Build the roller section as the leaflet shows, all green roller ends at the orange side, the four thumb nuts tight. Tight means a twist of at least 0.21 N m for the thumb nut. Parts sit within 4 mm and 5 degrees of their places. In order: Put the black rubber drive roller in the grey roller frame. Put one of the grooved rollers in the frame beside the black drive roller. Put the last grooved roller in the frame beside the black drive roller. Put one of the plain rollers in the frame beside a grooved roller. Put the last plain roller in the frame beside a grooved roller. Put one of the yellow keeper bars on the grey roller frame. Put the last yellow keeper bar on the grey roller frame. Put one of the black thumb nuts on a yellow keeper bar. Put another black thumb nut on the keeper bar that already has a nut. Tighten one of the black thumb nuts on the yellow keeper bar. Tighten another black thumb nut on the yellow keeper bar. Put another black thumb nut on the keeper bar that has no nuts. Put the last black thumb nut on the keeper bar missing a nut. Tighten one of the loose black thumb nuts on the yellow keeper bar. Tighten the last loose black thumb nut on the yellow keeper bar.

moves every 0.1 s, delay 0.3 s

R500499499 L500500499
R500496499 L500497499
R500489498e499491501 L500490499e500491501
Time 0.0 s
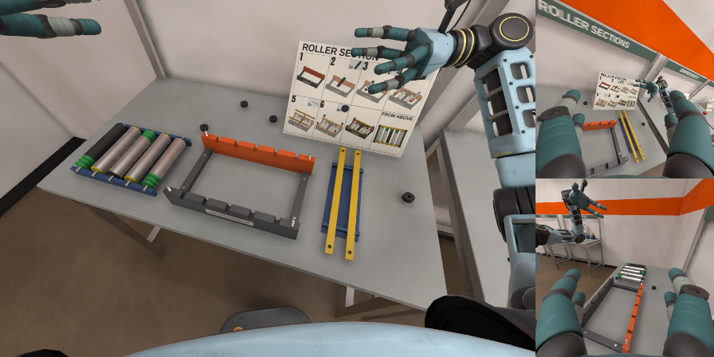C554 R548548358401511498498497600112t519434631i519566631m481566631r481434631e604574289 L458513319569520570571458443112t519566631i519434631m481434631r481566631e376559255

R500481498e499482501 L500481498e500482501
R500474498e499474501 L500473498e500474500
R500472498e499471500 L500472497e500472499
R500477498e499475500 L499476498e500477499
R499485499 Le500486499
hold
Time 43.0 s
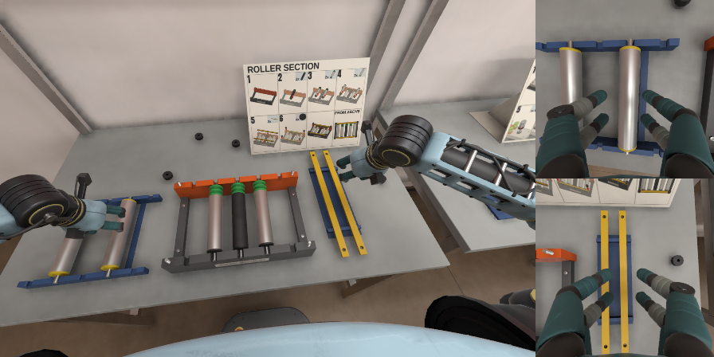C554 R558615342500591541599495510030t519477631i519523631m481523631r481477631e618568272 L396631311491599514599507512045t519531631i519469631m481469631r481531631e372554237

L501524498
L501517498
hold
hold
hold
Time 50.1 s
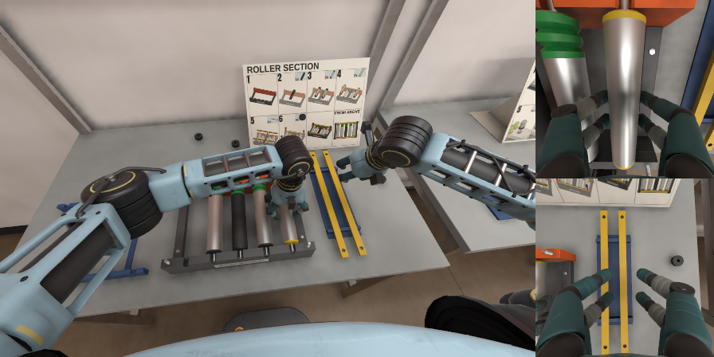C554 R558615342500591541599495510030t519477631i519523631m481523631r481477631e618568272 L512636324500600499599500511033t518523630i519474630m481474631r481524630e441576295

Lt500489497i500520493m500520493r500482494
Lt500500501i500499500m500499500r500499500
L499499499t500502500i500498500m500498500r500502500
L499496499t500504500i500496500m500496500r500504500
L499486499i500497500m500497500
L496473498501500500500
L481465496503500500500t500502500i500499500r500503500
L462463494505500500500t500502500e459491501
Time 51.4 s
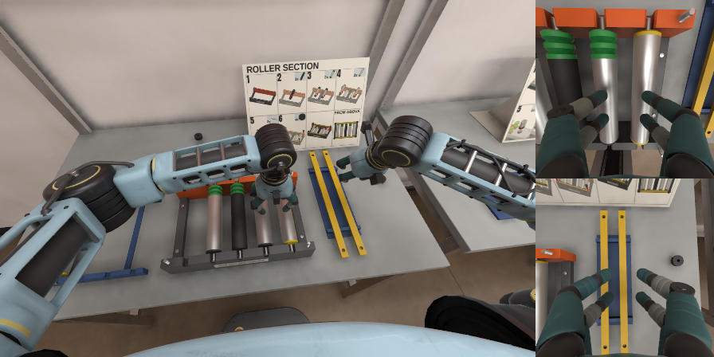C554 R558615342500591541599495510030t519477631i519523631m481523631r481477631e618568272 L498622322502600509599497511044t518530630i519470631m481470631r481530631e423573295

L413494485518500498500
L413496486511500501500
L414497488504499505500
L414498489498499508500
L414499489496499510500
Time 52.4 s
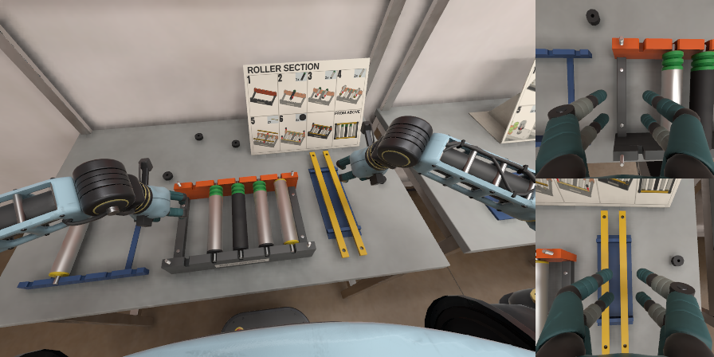C554 R558615342500591541599495510030t519477631i519523631m481523631r481477631e618568272 L431619315497595531599499511046t518531631i519469631m481470631r481531631e374559249

L415502489498497514500
L415503489497497513500
L416505489497498511500
L417507489499498509500
L421508489501499507500e503489476
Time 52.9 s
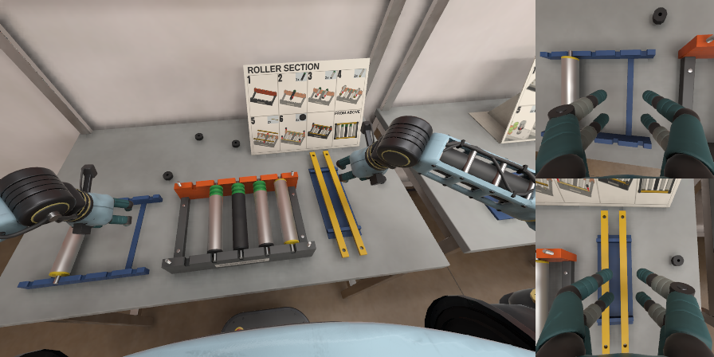C554 R559615342500591541599495510030t519477631i519523631m481523631r481477631e618568272 L394620311478593529597518514046t518531631i519469631m481470631r481531631e372550231

L434510490502499506500e502495481
L450511492
L471509495502500503500
hold
L495502499
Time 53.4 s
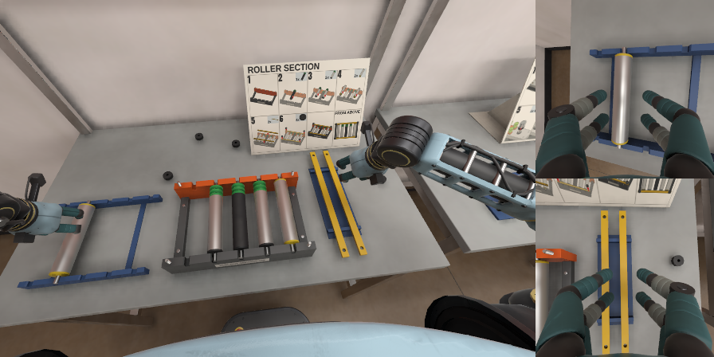C554 R559615342500591541599495510030t519477631i519523631m481523631r481477631e619568272 L369624308471591529596525515046t518531631i519469631m481470631r481531631e373546222

L499500499
hold
hold
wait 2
L503500500
hold
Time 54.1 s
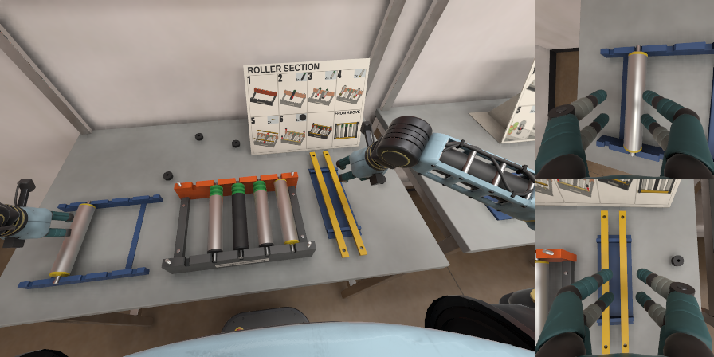C554 R559615342500591541599495510030t519477631i519523631m481523631r481477631e618568272 L365625308470590530595527516046t518531631i519469631m481470631r481531631e373546221

hold
L502499499
L501499499
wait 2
L500506499493500494500
L499514500486500487500
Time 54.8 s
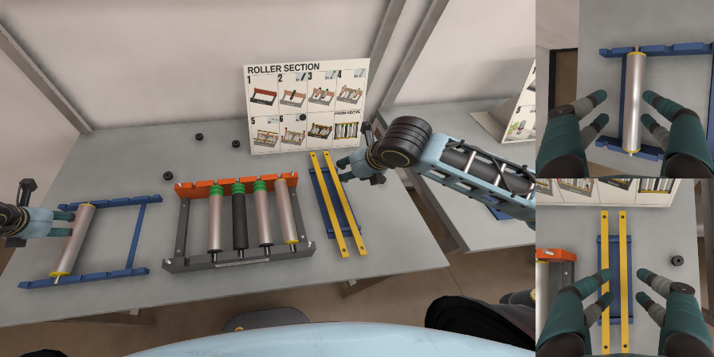C554 R559615342500591541599495510030t519477631i519523631m481523631r481477631e618568272 L366625308470590530595527516046t518531631i519469631m481470631r481531631e373546221

L498523501478500478500
L499529502475500474500
L500530502480500477500
L502529501487500485500
L502527500
L501524499
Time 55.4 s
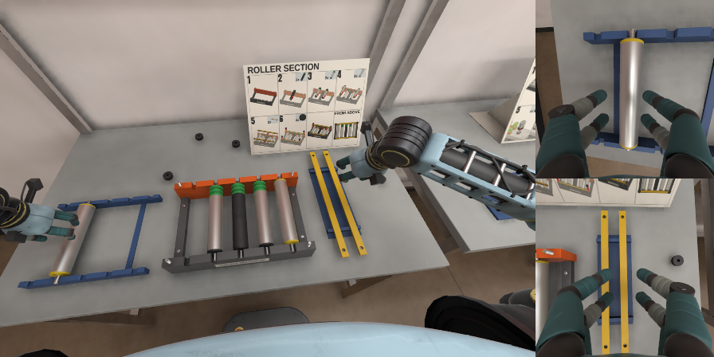C554 R559615342500591541599495510030t519477631i519523631m481523631r481477631e618568272 L365633308490599508599509512046t518531631i519469631m481470631r481531631e372552233

L501517499499500499500
hold
hold
hold
hold
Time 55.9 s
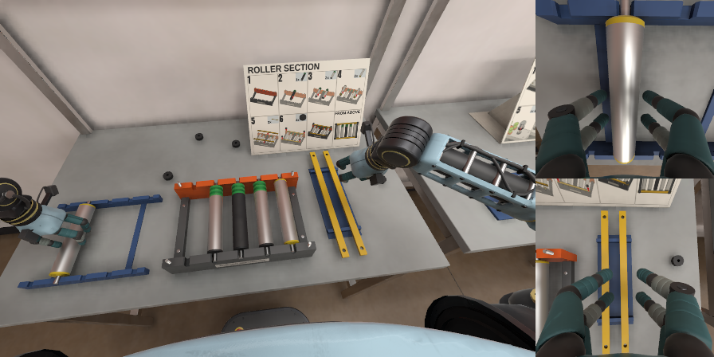C554 R559615342500591541599495510030t519477631i519523631m481523631r481477631e619568272 L366643308500600500599500511046t518531631i519469631m481470631r481531631e372555239

hold
L501498499t500495500i500506500m500504501r500496501
L501498499501500501500
Lt500495499m500505500r500495500
Lt500494500i500501500m500506500r500495500
L500500499t500499500m500501500r500494500
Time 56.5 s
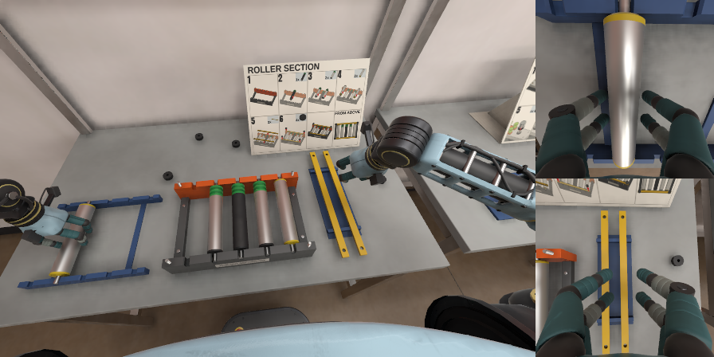C554 R559615342500591541599495510030t519477631i519523631m481523631r481477631e619568272 L366643308500600500599500511038t518527631i519473632m481472631r481528631e373555239

Lt500496499i500508498m500507498r500494498
Lt500487496i500523493m500522493r500480494
Lt500478492i500535485m500534485r500468486
Lt500476490i500538482m500537483r500464483
Li500536483
R501501499 L501497499
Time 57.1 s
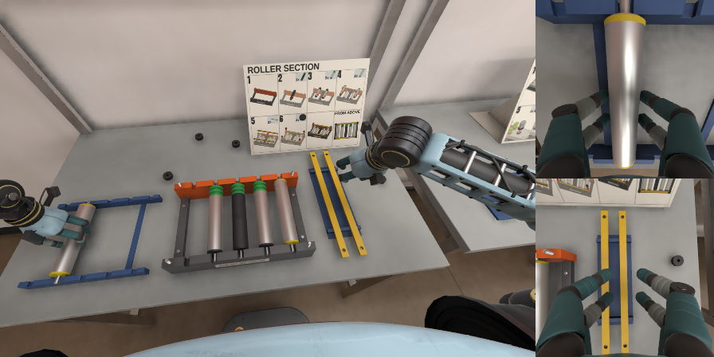C554 R559615342500591541599495510030t519477631i519523631m481523631r481477631e618568272 L365643308500600500599500511034t518525631i519475631m481475631r481525631e372555239

R501510500495500500500 L501487499m500535483
R502521500489500500500 L502473499
R502535501482500500500 L507456500
R502545501476500500500 L517445502502500501500
R502549501474500500500 L535444503507500506500
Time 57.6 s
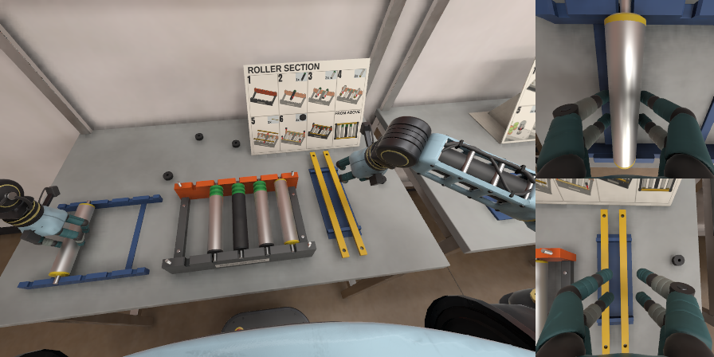C554 R559618342500593537599495510030t519477631i519523631m481523631r481477631e618569273 L366641308500600500599500511033t518524630i519475631m481475631r481525631e373554237

R502549501475500500500 L553450504514500511500
R502543500481500500500 L569461505522500515500
R502535500488500500500e485513512 L579472505527500515500
R501528499494500500500 L585481506524501508500
R501523499 L587488507517502500500
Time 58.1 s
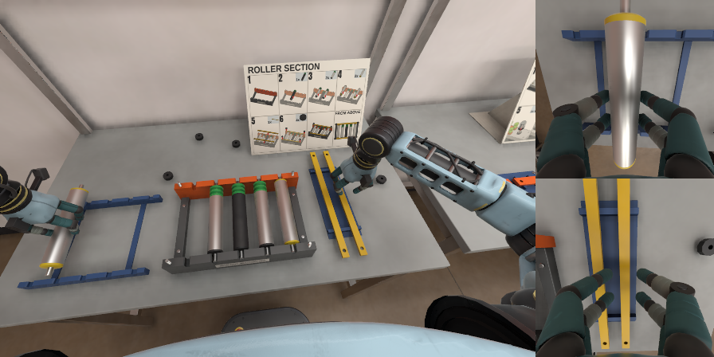C554 R559636342500600506599499511030t519477631i519523631m481523631r481477631e609579280 L379622309490599512599509512033t518524630i519475631m481475631r481525631e372549229

R501516499 L587494509506502492500
L585499510496502488500
L584503510485501487500e510528572
L583505510478501488500e520527584
L582507510476501491500
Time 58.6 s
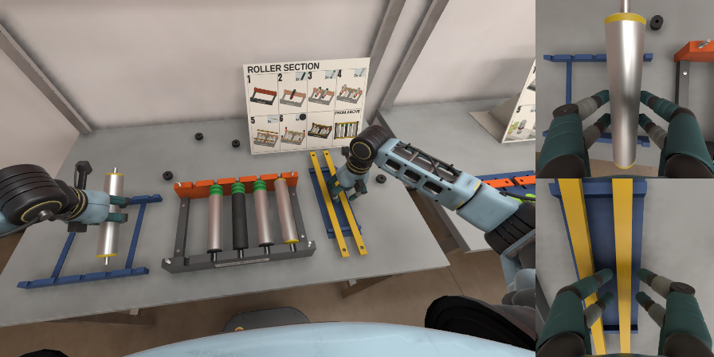C554 R559644342500600500599500511030t519477631i519523631m481523631r481477631e606581282 L415617314489595530599507513033t518524630i519475631m481475631r481525631e372552236

L577510509477501494500
L560514507484500497500
R500499499 L541518503491500498500
L522515500496500499500
hold
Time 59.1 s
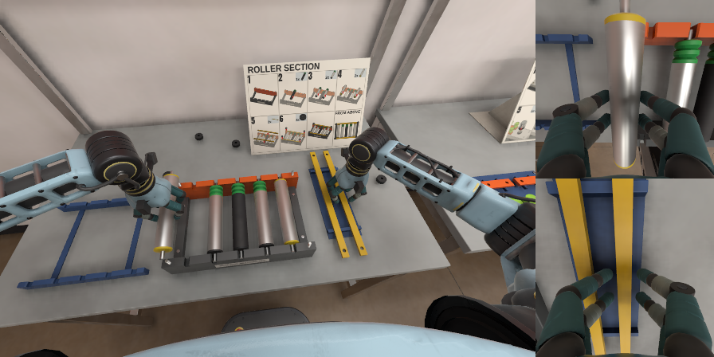C554 R559645342500600500599500511030t519477631i519523631m481523631r481477631e606581281 L442621316499600504599501511033t518524630i519475631m481475631r481525631e382563266

hold
hold
hold
hold
hold
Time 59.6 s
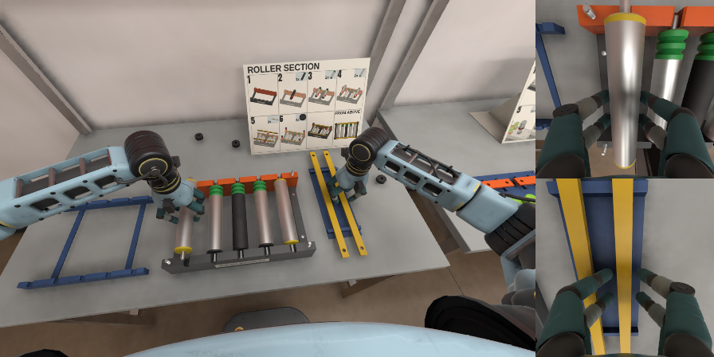C554 R559645342500600500599500511030t519477631i519523631m481523631r481477631e606581282 L447625317500600500599500511033t518524630i519475631m481475631r481525631e386566271

hold
L499499499
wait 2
Rt500505500i500495500m500495500r500505500 L499507498
L499514497501501500500
Rt500505500i500495500m500495500r500505500 L499520497
Rt500505500i500495500m500495500r500505500 L500521498
Rt500505500i500495500m500495500r500505500 L500520498
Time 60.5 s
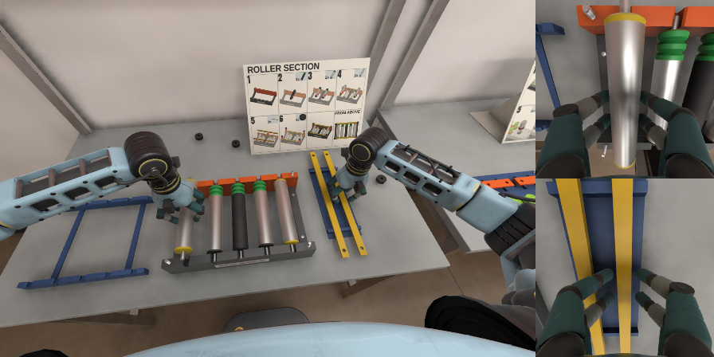C554 R559645342500600500599500511024t519480631i519520631m481521631r481480631e606581282 L447627317500600500599500511033t518524630i519475631m481475631r481525631e386566271

Rt500503500i500495500m500495500r500505500 L500519498500500500500
Rt500499500i500499500m500499500r500503500 L500513498
Rt500509496i500486494m500486494r500513494
Rt500518491i500474486m500474486r500526486 L500502499
Rt500525487i500465479m500465479r500535478
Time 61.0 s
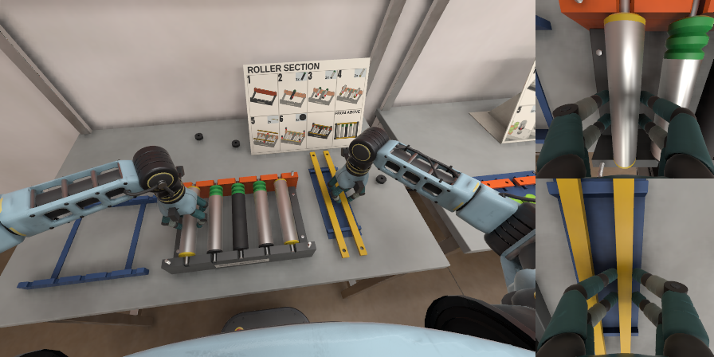C554 R559645342500600500599500511017t519483631i519516632m481516632r481484632e606581282 L447635316500600500599500511033t518524630i519475631m481476631r481525631e387569270

Rt500523488r500533479
Rt500522489r500533480
R500499499
hold
R500492499 Lt500488497i500520494m500519494r500481494
R500480499 Lt500501500i500501500m500501500r500501500
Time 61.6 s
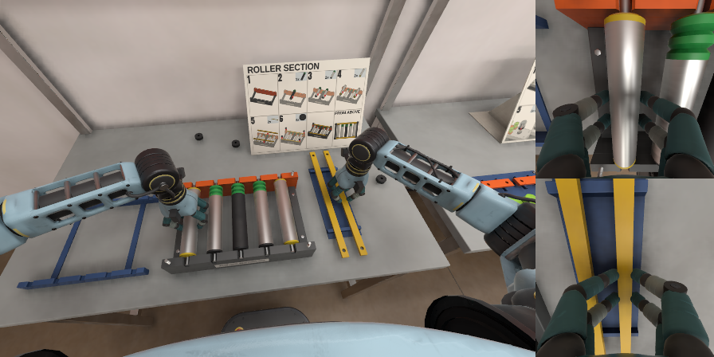C554 R559645342500600500599500511013t519486630i519515631m481515631r481486630e606581282 L447635316500600500599500511033t518524630i519475631m481475631r481525631e387569270

R496463499500498500500 L500499499t500502500i500498500m500498500r500502500
R491447499500494500500 Lt500504500i500496500m500496500r500504500
R478438501502487500500 L500491499t500503500i500496500m500496500r500503500
R461439501506479500500 L500479499
R447447502510471500500 L496461500501500500500r500502500
R438459502513466500500 L491444503502500501500t500502500r500502500
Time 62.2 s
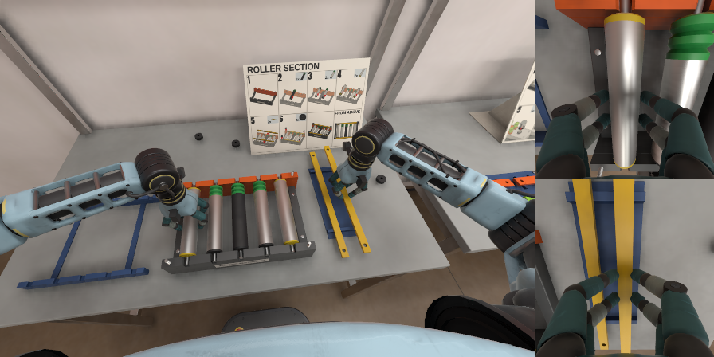C554 R558634342500600501599500514012t519486630i519515631m481515631r481486630e607578283 L447635316500600500599500511040t518528630i519472631m481472631r481528631e387569270

R434471502514464501500e472501526 L479435506508500502500i500499500m500499500
R431480502513462501500e468502526 L464434512516500503500t500502501
R429487503511461500500e462502528 L448443518525500505500m500499500
R427492503508460499500e455501529 L435455522530500506500
R426497504504460497500 L427469526528500508500
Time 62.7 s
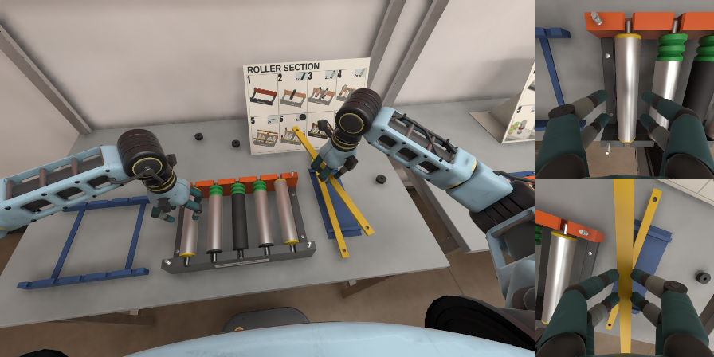C554 R537616344497599514586495552012t519486630i519515631m481515631r481486630e598578293 L444618318499600505599500511045t518530630i519470631m481470631r481530631e382561267

R426500505500460495500 L422481529520499509500
R427503505496461493500 L420491531510499510500
R429505505492462492500 L418499533502498509500
R432507505490463491500 L419505533499498509500
R434508505489464491500 L421508531500498508500
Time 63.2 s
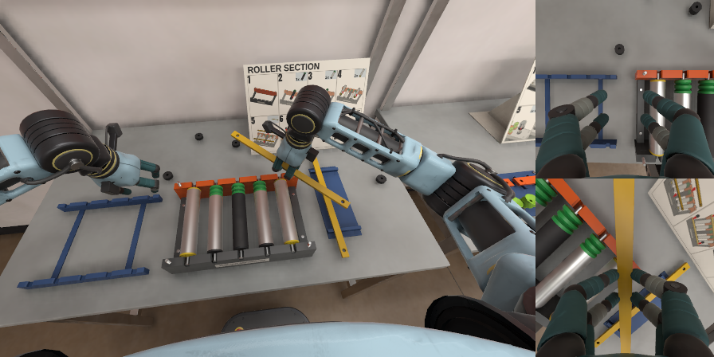C554 R508614346492598517547488588012t519486630i519515631m481515631r481486630e577577305 L418603329491592537599505512046t518531631i519469631m481469631r481531631e374554249

R442510503492468493500 L431511526502499507500
R456514501495475496500 L445512520504499506500
R472516500498484498500 L463511513504500505500
R487516500 L480507507
R496514500
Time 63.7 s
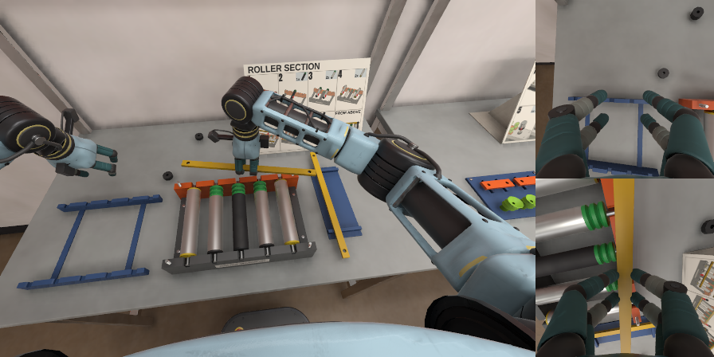C554 R481618348500600501496499600012t519486630i519515631m481515631r481486630e548571309 L386606342481591538598515514046t518531631i519469631m481469631r481531631e375554247

R501511499500499501500
R501508499
L501500498
hold
hold
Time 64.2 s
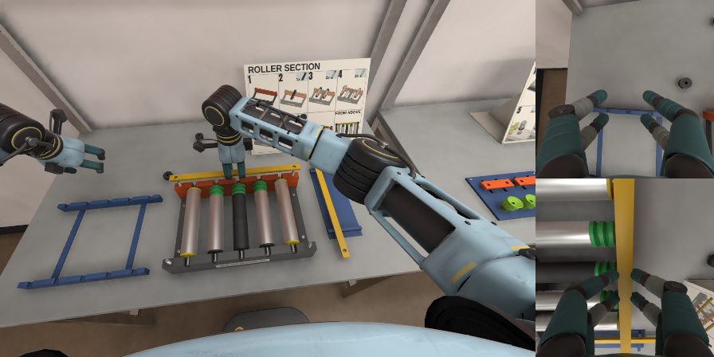C554 R477624348500600500489500599012t519486630i519515631m481515631r481486630e543572308 L381608344478589540597517514046t518531631i519469631m481469631r481531631e374555247

hold
hold
hold
Rt500521490i500466479m500466479 L502499499
R502499498 L503499500
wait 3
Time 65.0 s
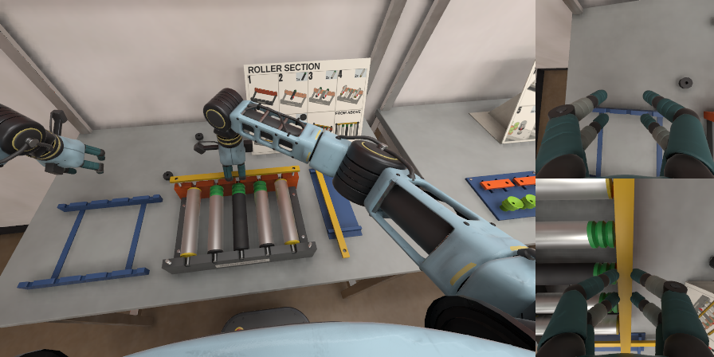C554 R477625348500600500489500599012t519486630i519515631m481515631r481486630e543572308 L381608344478589540597517514046t518531631i519469631m481469631r481531631e374555247

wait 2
R501499500
R501500501
R501502501
R501504500
R501505499
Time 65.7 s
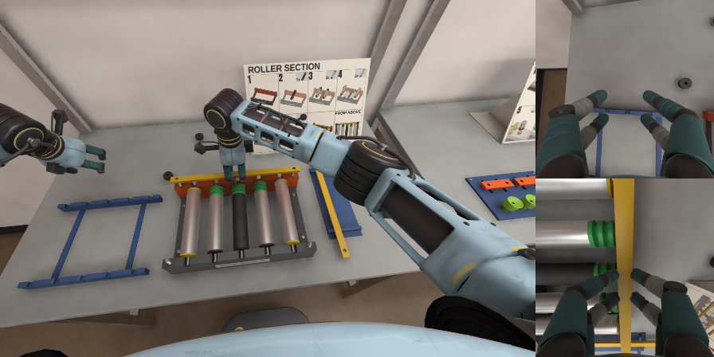C554 R478625348500600500489500599012t519486630i519515631m481515631r481486630e543572308 L381608344478589540597517514046t518531631i519469631m481469631r481531631e374555248

R501505499
R501505499
R502506498
R502506498
R502506499
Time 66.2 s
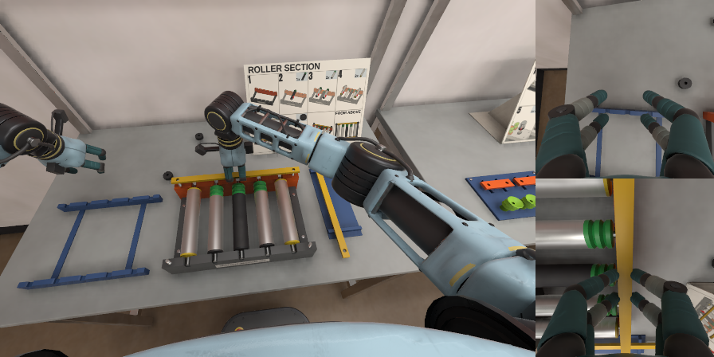C554 R477627349500600500489500599012t519486630i519515631m481515631r481486630e543573308 L381608344478589540597517514046t518531631i519469631m481469631r481531631e374555248

R501504499
hold
R501499499500500500500
hold
hold
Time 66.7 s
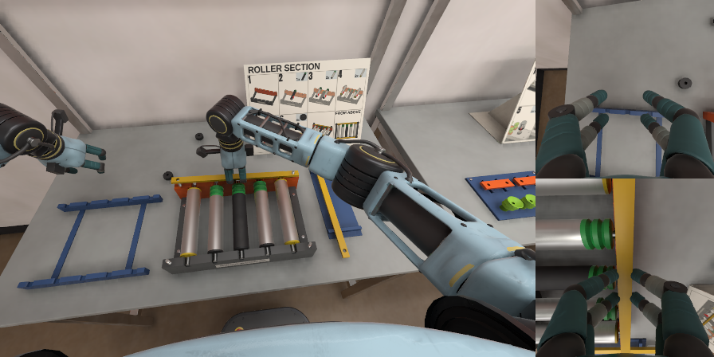C554 R477629349499600500489500599012t519486630i519514630m481515631r481486630e543574307 L381608344478589540597517514046t518531631i519469631m481469631r481531631e374555248

R501499499501500499500
hold
hold
hold
R501499498497499497500
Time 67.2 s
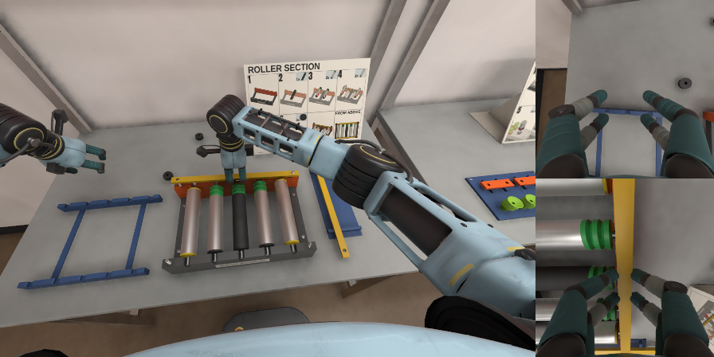C554 R477629349499600500489500599012t519486630i519514630m481515631r481486630e543574307 L381608344478589540597517514046t518531631i519469631m481469631r481531631e374555248

R501499497494499495500
R501500497493499494500t500520491m500466478
R501501497
R501502498
R501502498500500499500
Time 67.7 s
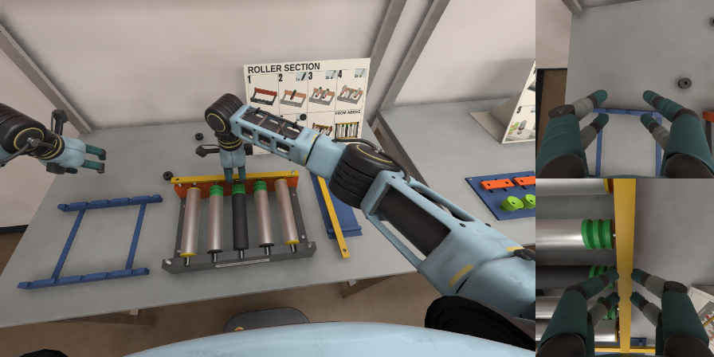C554 R477629348502600495488505599012t519486630i519514630m481514631r481486630e540572307 L381608344478589540597517514046t518531631i519469631m481469631r481531631e374555248

hold
hold
hold
hold
hold
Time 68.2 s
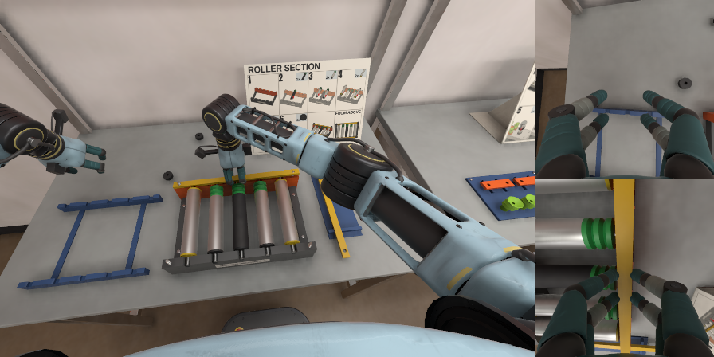C554 R477630348504600494489507599013t519486630i519514630m481514630r481486630e538572306 L381608344478589540597517514046t518531631i519469631m481469631r481531631e374555247

Rt500518493i500470483m500470483r500529484
Rt500508498i500487495m500487495r500513495
R502498498t500499500i500501500m500501500r500499500
R502495498t500497500i500503500m500503500r500497500
R502485499t500495500i500504500m500504500r500495500
R503473499501501501500t500493500i500506500m500506500r500493500
R513461498504507502500m500506500
R525455496509515505500m500504500
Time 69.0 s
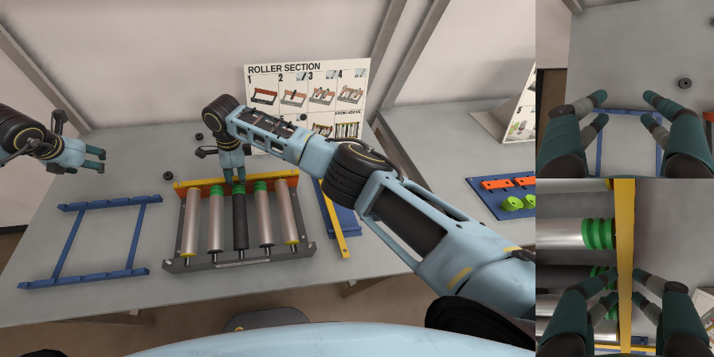C554 R478629348504600494489507599018t519483631i519517631m481517631r481483631e538572307 L381608344478589540597517514046t518531631i519469631m481469631r481531631e374555247

R538459494516523510500
R547467492522528515500
R553477491524531519500e588522488
R557484489522534521500e587521478
R562489489516537520500e581518471
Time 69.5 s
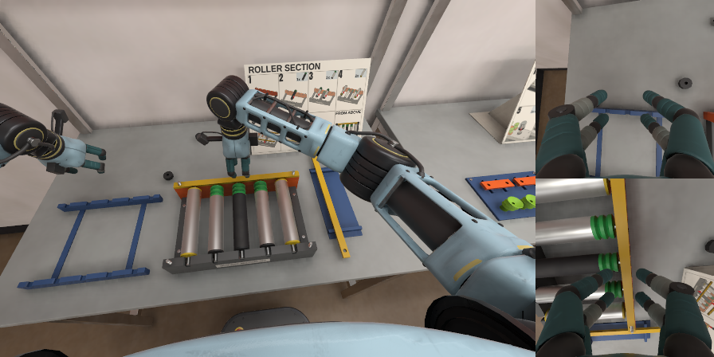C554 R484615348497600505504495600030t519477631i519523631m481523631r481477631e557573309 L381608344478589540598517514046t518531631i519469631m481469631r481531631e375555248

R567493489510540518500e573514466
R571497490503543515500e563509465
R574500491497545512500e555504465
R575503491493546509500e547499467
R575505491492547507500e542496468
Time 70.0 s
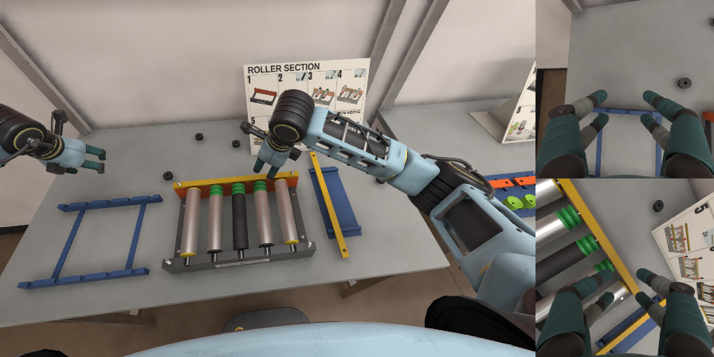C554 R506609345482592535553478582030t519477631i519523631m481523631r481477631e588580299 L381608344478589540597517514046t518531631i519469631m481469631r481531631e374555248

R571508491494545507500e541493466
R565510492498541508500
R553512493501532508500
R539513494502523507500
R524510496502514505500
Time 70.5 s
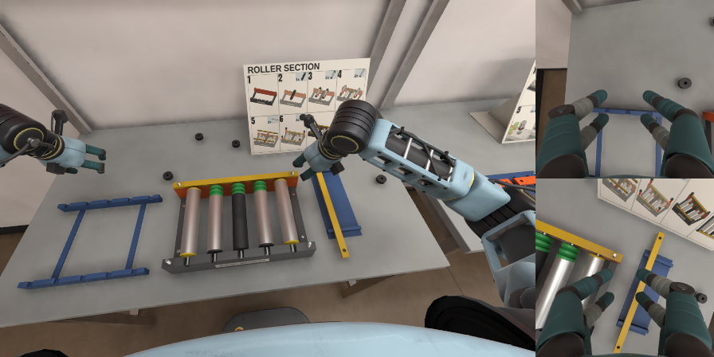C554 R537611342494593537594494532030t519477631i519523631m481523631r481477631e605579285 L381608344478589540597517514046t518531631i519469631m481469631r481531631e374555248

hold
hold
hold
hold
hold
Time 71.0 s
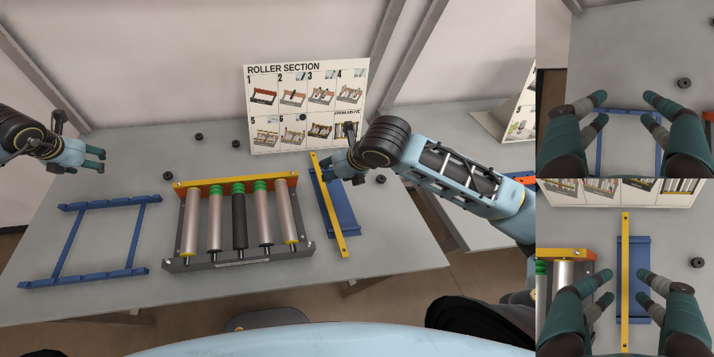C554 R547614341495591540599500512030t519477631i519523631m481523631r481477631e613576277 L381608345478589540597517514046t518531631i519469631m481469631r481531631e374555248

hold
hold
R500500499
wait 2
R500510499495500499500
R500522500489500499500
R500537501481500498500
R500546502477500497500
